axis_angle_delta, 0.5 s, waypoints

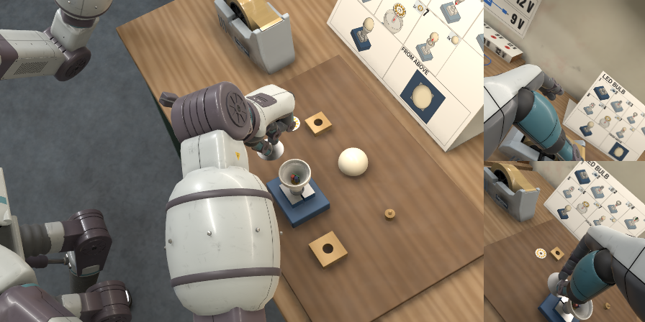R 606 -157 136, 0 1 -100, 90 44 1, 0, tips 21 45 153, 25 68 155, 9 55 80. L 680 258 223, 50 -77 -40, -81 -58 10, 119, tips 21 13 152, 30 -130 154, 6 -130 154. Camera 460 -693 957, 9 53 -84, 92 -37 -14

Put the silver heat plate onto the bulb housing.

right position: 1.9 -6.2 0.7; rotation: -0.87 0.49 0.04 0.7; thumb: 0.2 0.9 -0.3; index: 0.1 -1.0 -0.3; middle: 0.0 0.0 0.0
left position: 0.0 0.0 0.0; rotation: 0.69 0.26 0.68 0.1
